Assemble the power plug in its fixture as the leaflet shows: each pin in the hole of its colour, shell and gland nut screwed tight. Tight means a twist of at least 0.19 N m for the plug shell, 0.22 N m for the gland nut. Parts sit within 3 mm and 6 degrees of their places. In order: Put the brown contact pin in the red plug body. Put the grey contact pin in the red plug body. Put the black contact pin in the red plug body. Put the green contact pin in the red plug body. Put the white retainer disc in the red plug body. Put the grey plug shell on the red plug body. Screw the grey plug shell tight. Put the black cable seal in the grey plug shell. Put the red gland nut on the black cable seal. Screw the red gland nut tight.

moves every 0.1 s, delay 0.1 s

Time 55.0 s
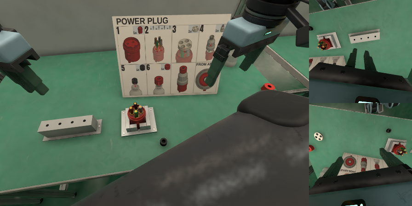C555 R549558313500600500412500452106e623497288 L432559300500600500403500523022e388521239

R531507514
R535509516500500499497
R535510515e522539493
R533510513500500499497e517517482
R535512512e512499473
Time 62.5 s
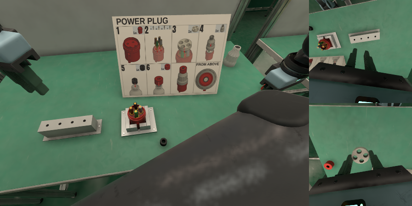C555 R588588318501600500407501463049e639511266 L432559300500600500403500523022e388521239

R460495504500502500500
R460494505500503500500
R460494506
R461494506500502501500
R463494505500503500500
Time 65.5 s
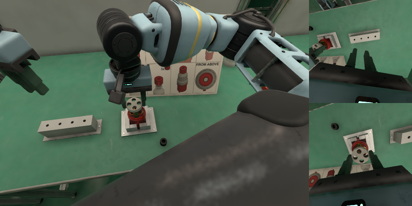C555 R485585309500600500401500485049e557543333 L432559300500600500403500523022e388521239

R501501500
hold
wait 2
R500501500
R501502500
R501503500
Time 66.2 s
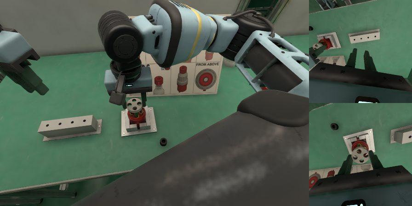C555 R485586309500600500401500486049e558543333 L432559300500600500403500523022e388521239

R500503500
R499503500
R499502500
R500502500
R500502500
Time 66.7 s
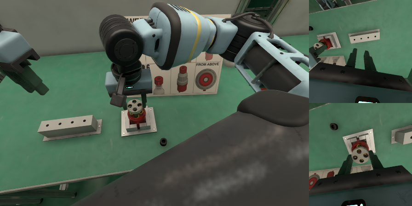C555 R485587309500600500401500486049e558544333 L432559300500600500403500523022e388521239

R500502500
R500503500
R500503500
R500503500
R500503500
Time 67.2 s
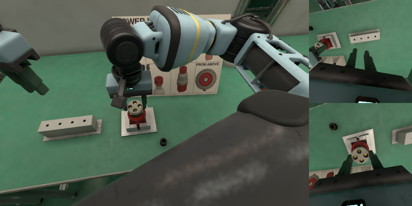C555 R485589309500600500401500486049e558545333 L432559300500600500403500523022e388521239

R500504499
R500505499
R500505500
R500505500
R500504500
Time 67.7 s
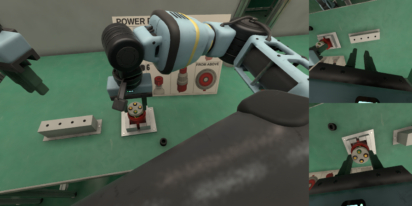C555 R485591309500600500401500486049e558547333 L432559300500600500403500523022e388521239

R500504499
R500503499
R500503500
R500503500
R500503500
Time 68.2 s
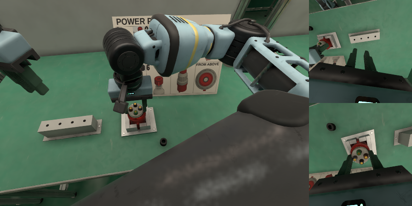C555 R485593309500600500401500486049e558548333 L432559300500600500403500523022e388521239

R501503500
R501503501
R500503501
R500502500
R500503500
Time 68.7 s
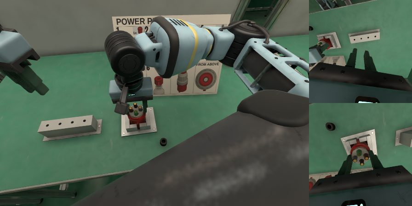C555 R485594309500600500401500486049e558548333 L432559300500600500403500523022e388521239

R499504500
R500500500
hold
hold
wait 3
R499500500500500500514
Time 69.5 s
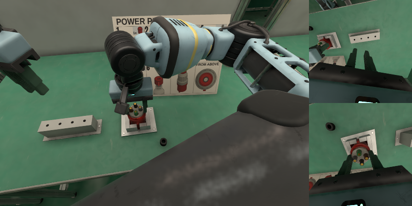C555 R485594309500600500401500486049e558548333 L432559300500600500403500523022e388521239

R499500500500500500512
hold
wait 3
R500498500
R500496500500500500496
R500496500
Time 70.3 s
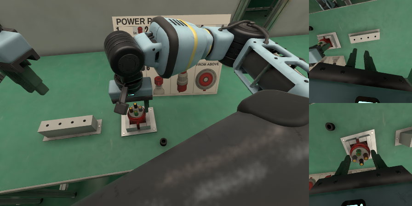C555 R485594309500600500401500486060e558548333 L432559300500600500403500523022e388521239

R500497500
R500498500
hold
hold
R500500500500500500495
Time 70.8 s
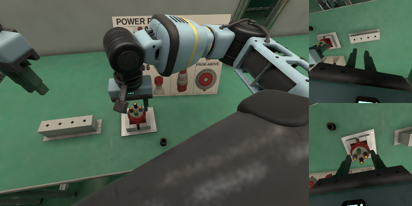C555 R485592309500600500401500486057e558547333 L432559300500600500403500523022e388521239

hold
R500499500500500500495
hold
R500500500500500500497
hold
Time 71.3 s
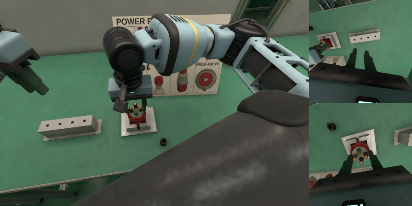C555 R485592309500600500401500486044e558547333 L432559300500600500403500523022e388521239

hold
hold
R500501500
R500503500
R500504500
R500504500
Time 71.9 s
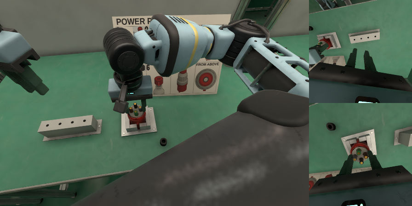C555 R485593309500600500401500486044e558548333 L432559300500600500403500523022e388521239

R500505500
R500506500
R500507500
R500508500
R500509500
hold
R500510500
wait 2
R500508501
R500506501
R500501501
R500496501
R500487500
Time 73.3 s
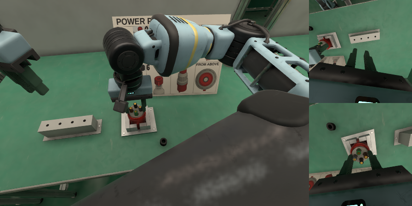C555 R485592309500600500401500486044e558547333 L432559300500600500403500523022e388521239

R500480499
R500475499
R502472501e499481500
R510471505e510472500
R520474508500500500503e523475500
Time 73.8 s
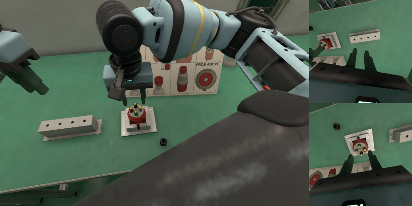C555 R487579310500600500401500486044e559538333 L432559300500600500403500523022e388521239

R531484510500501500500e533487499
R539493512500501500503e540497497
R543498513500501500500e547503495
R545500514500502499503e549503492
R547500514
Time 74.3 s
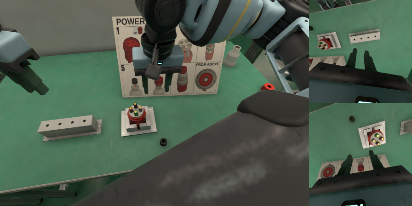C555 R510574317500600501401500489053e581535331 L432559300500600500403500523022e388521239

R548499515500501500503
R549500515499502500500
R548500515499502499503
R547499515500501499500
R547498515500501500503
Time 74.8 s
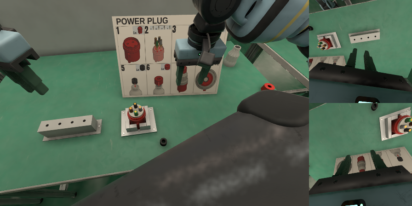C555 R533574324500600500400500491059e608538319 L432559300500600500403500523022e388521239

R547498515500502500500
R548498515500502499503
R548499516500502499500
R547499516500502500503
R546499515
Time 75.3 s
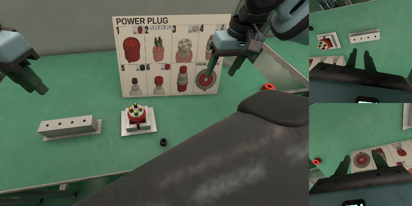C555 R561573334499600500400499494068e627539302 L432559300500600500403500523022e388521239

R547500515501501499503
R547501515500502499500
R547501516
R546500518500502500500
R545500521501502500505
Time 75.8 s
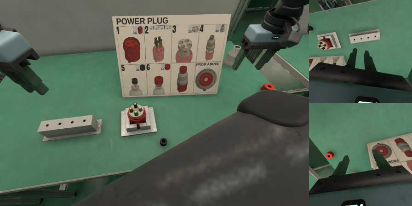C555 R587573343499600500400499497076e637538288 L432559300500600500403500523022e388521239

R541501527
R536502534500501499503
R528503540500502499500
R520504544500502499503
R512505547
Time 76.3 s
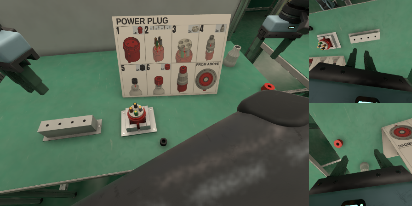C555 R602574360500600499400500500082e634539293 L432559300500600500403500523022e388521239

R505505549501501499503e477502535
R501504548501502500500e473499536
R498503547501502500500e470498535
R497505543e468498533
R497504540
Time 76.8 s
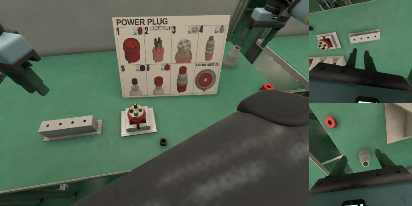C555 R604577385499600499400499502085e619539311 L432559300500600500403500523022e388521239

R498504536
R498507530
R498510522
R498513515
R498514508
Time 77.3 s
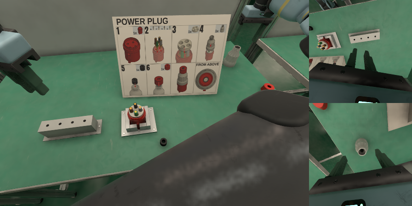C555 R604581399499600500400499502085e604538322 L432559300500600500403500523022e388521239

R499513503
R499509501
R499505501
hold
hold
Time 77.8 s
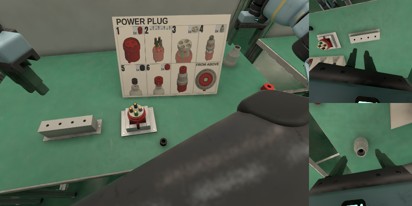C555 R603586399500600500400500502085e603540323 L432559300500600500403500523022e388521239

hold
R500504500
R500509499
R500516500
R500521500
R499525500
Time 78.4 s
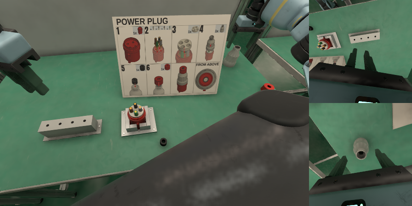C555 R603592399500600500400500502085e604543322 L432559300500600500403500523022e388521239

R499525500
R499525501
R500524501
R500518500
R500512500
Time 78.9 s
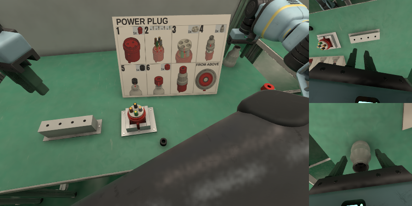C555 R603605399500600500400500502085e603548322 L432559300500600500403500523022e388521239

R500506500
R500502500
hold
R500499500500500500460
R500500500500500500460
R500500500500500500460
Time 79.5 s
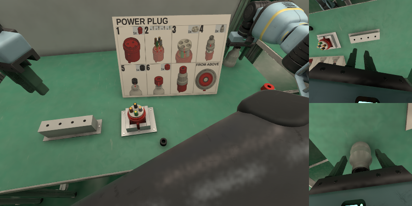C555 R603606400500600500400500502069e603549322 L432559300500600500403500523022e388521239

R500500500500500500460
R500500500500500500460
R500500500500500500490
R500500500500500500490
R500500500500500500490
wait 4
R500498500
R500496499
R500492499
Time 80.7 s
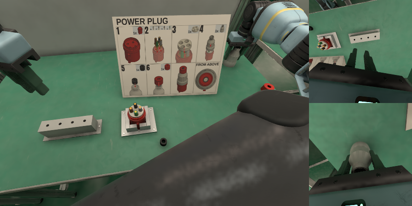C555 R603606399500600500400500502053e604548322 L432559300500600500403500523022e388521239

R500488498
R501483498
R501480498
R501475496500497500500e507488496
R500472493500493500500e510487495
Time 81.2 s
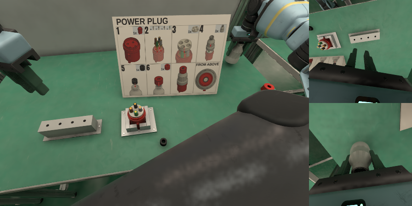C555 R603597398500600500400500501053e606545321 L432559300500600500403500523022e388521239

R501470487500490500500
R503470481500488500500
R503473470500485500500
R502479461499484500500
R501485455499483500500
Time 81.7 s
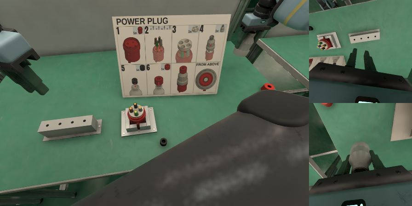C555 R604582387500600501402501479053e620540310 L432559300500600500403500523022e388521239

R500489453499482500500
R499491451499482501500
R498490450499482501500
R492490451499482500500
R485492453499482500500
